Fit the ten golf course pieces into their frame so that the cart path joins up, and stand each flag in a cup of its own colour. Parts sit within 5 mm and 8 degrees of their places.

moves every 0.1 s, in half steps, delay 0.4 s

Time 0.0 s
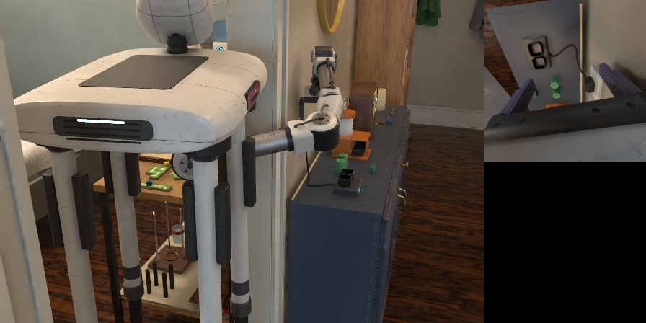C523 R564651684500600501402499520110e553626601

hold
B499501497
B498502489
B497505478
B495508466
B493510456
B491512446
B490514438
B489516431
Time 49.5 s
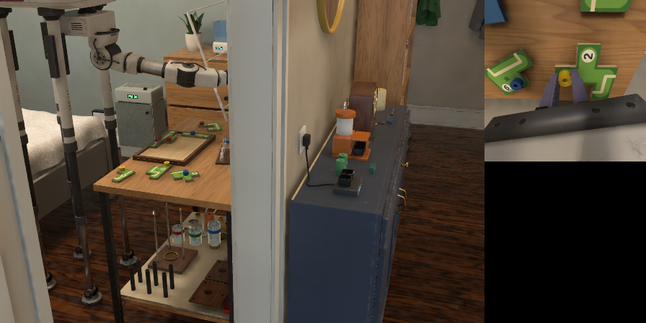C523 R528701830501600500506500600020e441635807

R419500487500462503500e459510423
R420500488500462503500
R421498487502460501500
R421500487502460501500
R423502488500460503500
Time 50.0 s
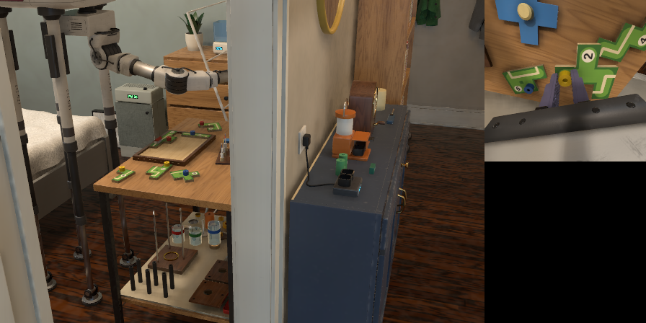C523 R511696828501600500477500597020e433636785

R422502490500462503500e458502451
R422500490499462502500
R421498487500460500500
R420500486502460501500
R419500487500462503500
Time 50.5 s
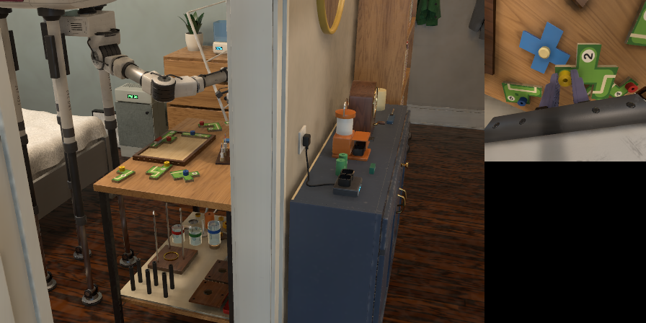C523 R491695825501600501445500583020e421639769

R418500489499462502500e453496460
R419498490500460500500e453492462
R422496490502460501500e452492464
R423496488500462503500
R424500486499462502500
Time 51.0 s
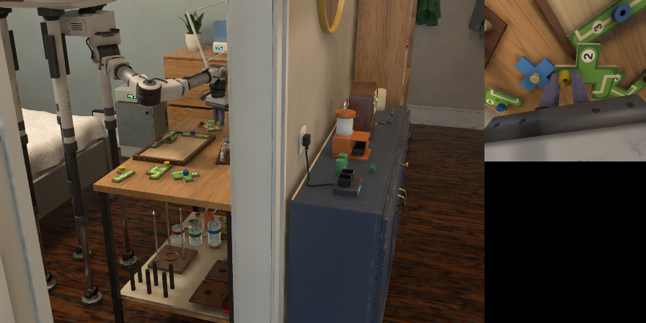C523 R470695822501600501420500560020e409640757

R426502487499462502500
R430504488502466501500
R444514490502472501500
R460524494500480500500
R478532497499490502500
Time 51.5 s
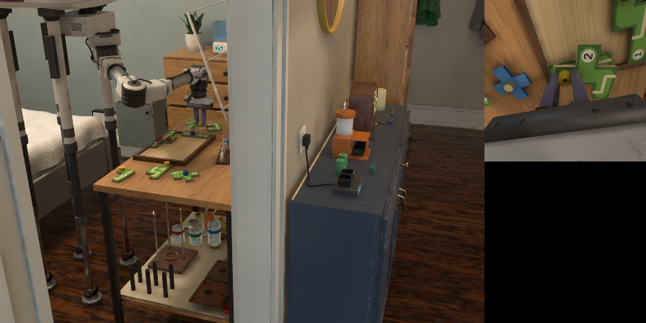C523 R450695819500600501404500528020e396638748

R491532499
R500524500
R503516500500500500500
hold
R500502500
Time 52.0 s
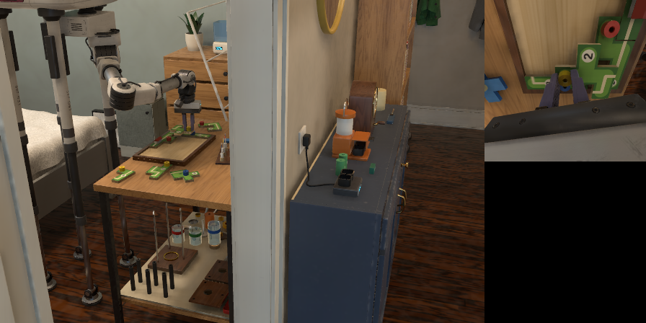C523 R439700817499600501401499510020e386640744

hold
hold
R500504500
R501506498
R501506498
R500506500
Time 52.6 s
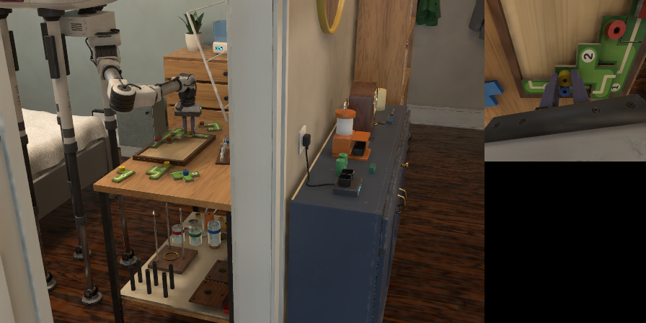C523 R439703817499600501401499510020e386641744

hold
hold
hold
hold
R502500501500498500500
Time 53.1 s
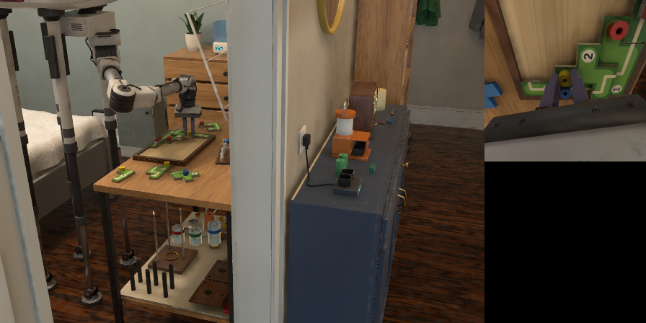C523 R439704817499600501401499510020e385642744

R502502501
hold
R500504500
R500506500e500496500
R500506500
R499506502
R499508502
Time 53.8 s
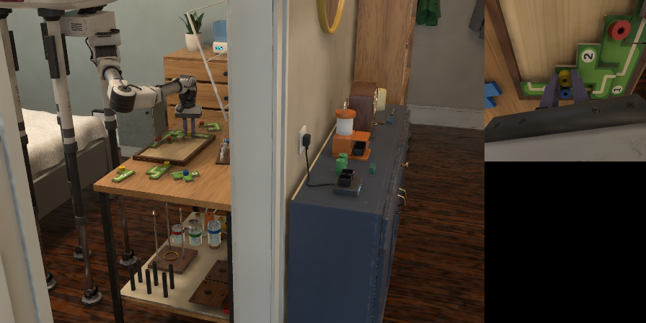C523 R439705817499600501400499509020e386642744

R500506500
R500504500
hold
hold
R500500500500500500522
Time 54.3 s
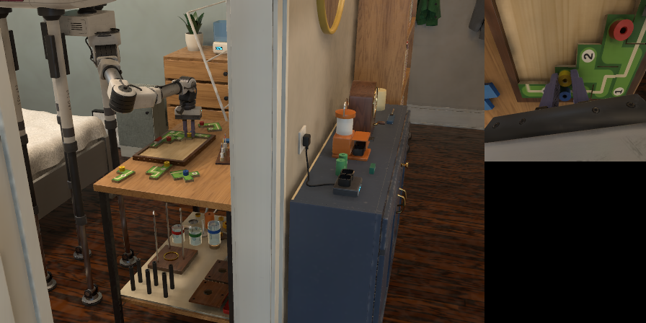C523 R439707817499600501400499509020e386642744

hold
hold
hold
hold
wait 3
R500490500
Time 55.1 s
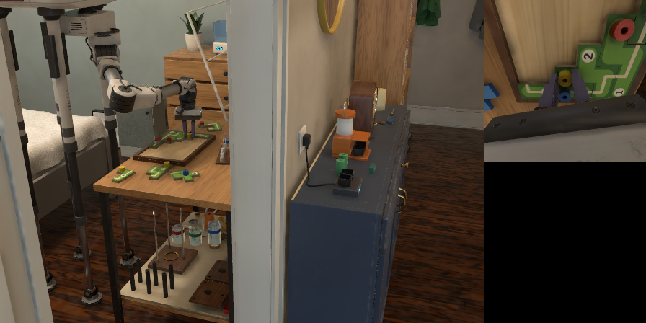C523 R439707817500600501400499509030e386642744

R500478500
R502464501
R504454505
R519452518500502500500
R539460535500506500500
R555478548500508500500
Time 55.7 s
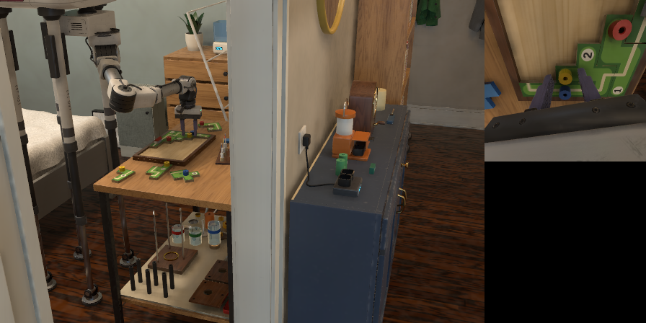C523 R439705817500600501400500509042e386641744

R560494557500508500500e577498544
R561502559500506500500e576500548
R562502558500506500500e572500550
R560502557500508500500
R562500558501508498500
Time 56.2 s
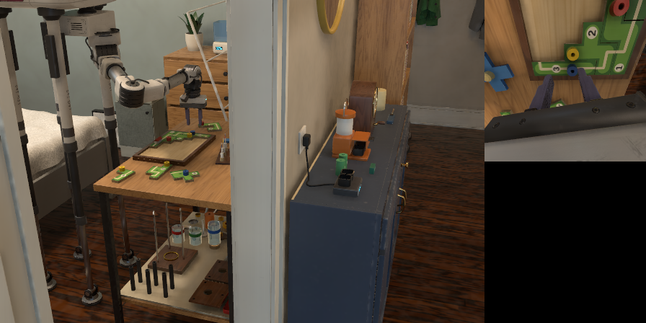C523 R446695824500600501401500513042e396639748

R561502559501508498500
R562500558501508498500
R563500556500506500500
R563502556500506500500e549490563
R562502558500508497500e548490565
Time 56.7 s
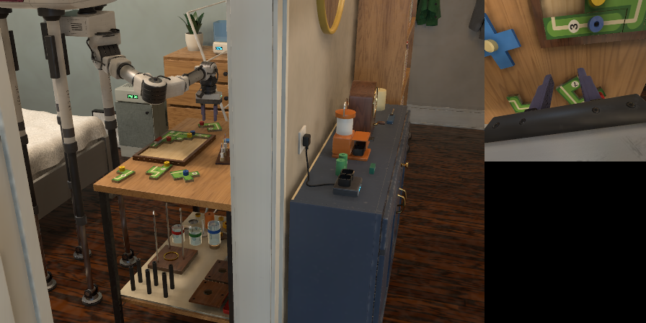C523 R463695839499600501402499519042e415639762

R562502558500508497500e544492567
R559502558501508498500e540496569
R558502557501506498500e534492570
R552514551501506498500e529498567
R546528542500506500500
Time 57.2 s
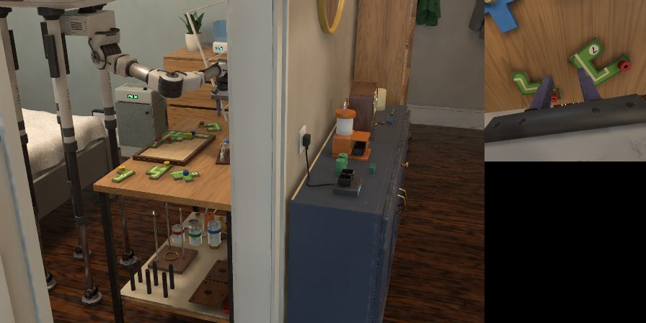C523 R479695854499600501403499526042e429638779

R528542527
R511548512
R503546502
R502538501
R500526500
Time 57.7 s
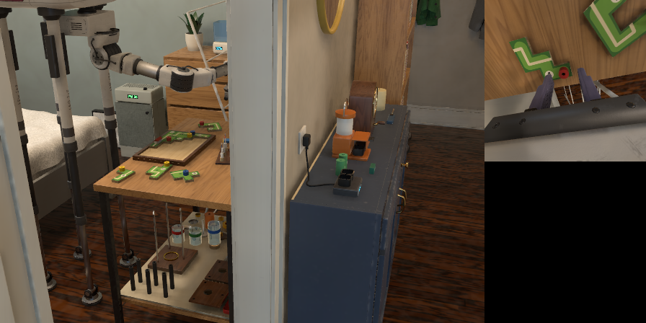C523 R493698867499600501405499532042e437637796

R501516498
R501508498
hold
hold
hold
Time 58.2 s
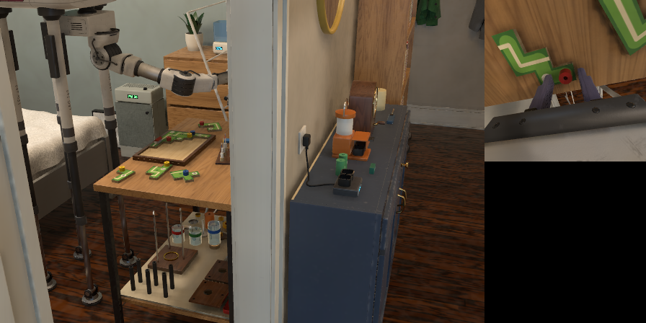C523 R495708869499600501405499532042e437643800

R500500500500500500460
R500500500500500500460
R500500500500500500460
R500500500500500500463
hold
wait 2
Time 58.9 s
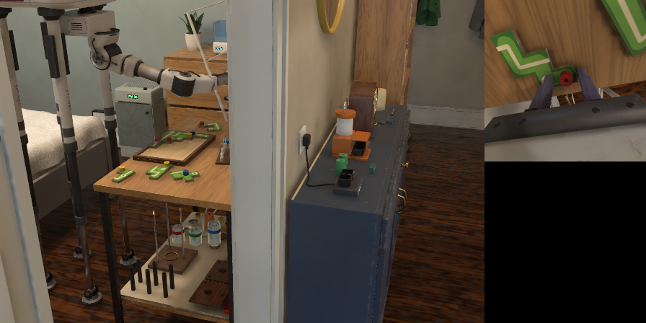C523 R495710869499600501405499532037e437643800

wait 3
R500490500
R500478500
R498462499
R495452497e504472488
R487448484500490500500
R473452469500480500500
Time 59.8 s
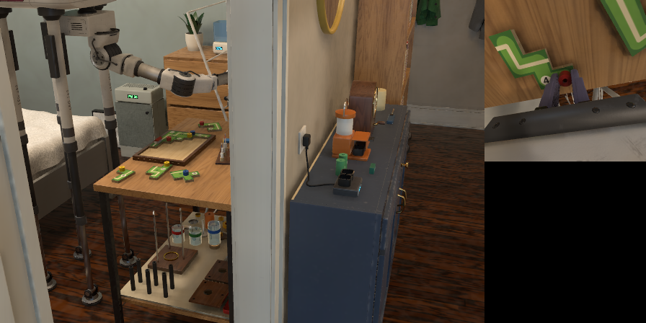C523 R495708869499600501405499532021e437643800

R460468453500470500500
R451486444500464500500
R447500439500462500500e465498427
R446502441499462502500
R446500441499462502500
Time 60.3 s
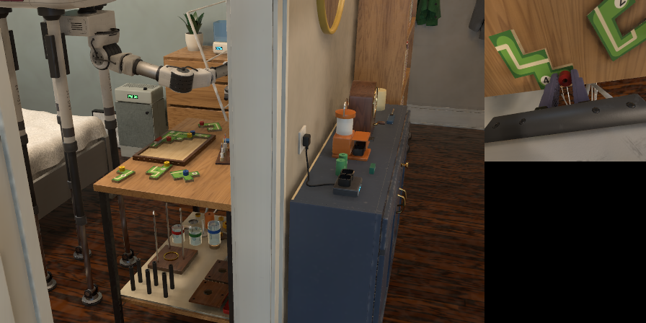C523 R491697865500600501403500523021e436637794

R445500440499460502500
R447498436500460500500
R449498437500462500500e450490436
R447498439499462502500e451486441
R448498442499462502500e447488446
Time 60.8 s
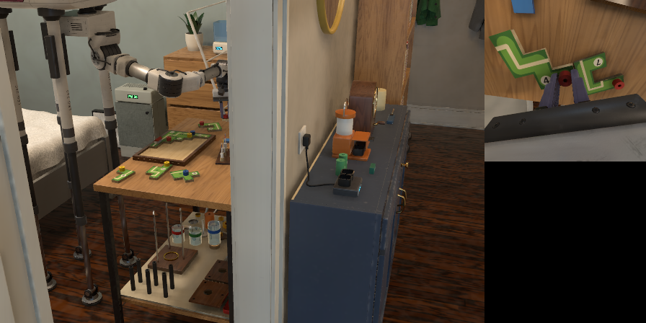C523 R477696849500600501401500488021e427637776

R448498445499462502500e444490447
R450498443500462500500e441488449
R446500441500462500500e437488451
R446498441500462500500
R446500441499460502500
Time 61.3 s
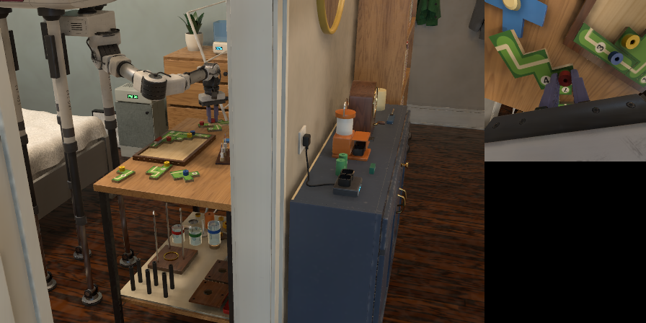C523 R463695834499600501411500455021e414635760

R448500442499460502500
R449500440499462502500
R447500439500462500500
R446498441502464501500
R450498446502466501500
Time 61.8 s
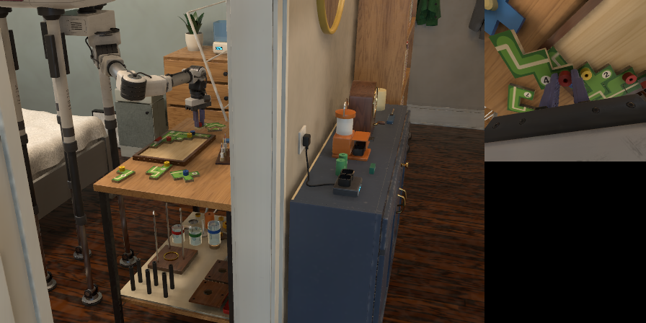C523 R449695819499600500432500426021e396632747

R462512457499472502500
R473526469499480502500
R487534484500490500500
R497534493
R501526498
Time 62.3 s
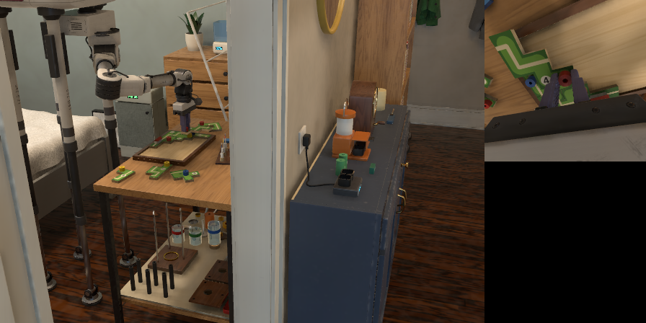C523 R435695804499600500460500409021e375628738

R500516500
hold
hold
hold
R502500501
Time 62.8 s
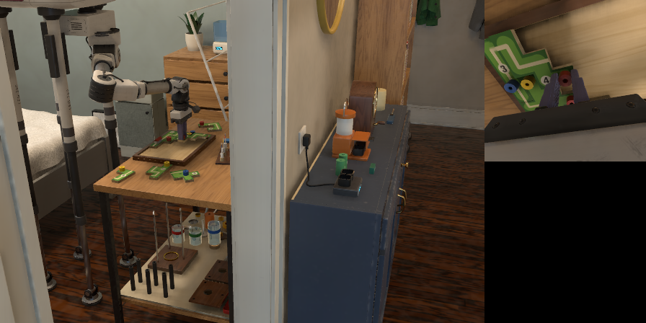C523 R433703801499600500466499406021e370630737

R502500504
R502502504
R502504501e504496501
R500508500
R500508500
R500508500
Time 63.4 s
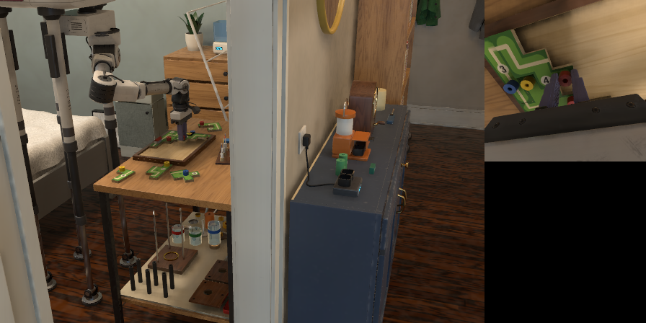C523 R433703802499600500466500406021e370631737

R502508501
R500508503
R500506503
R499504502
R500502500
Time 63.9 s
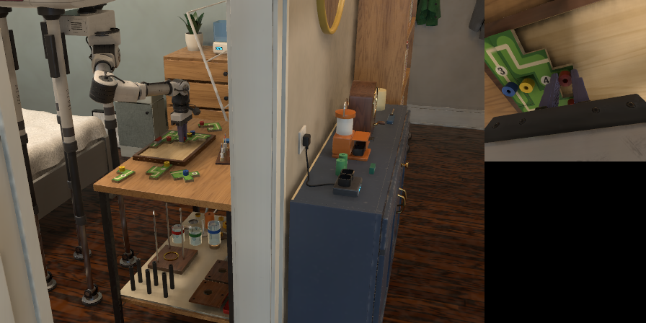C523 R433705802499600500466499406021e370631738

hold
hold
R500502500500500500521
hold
hold
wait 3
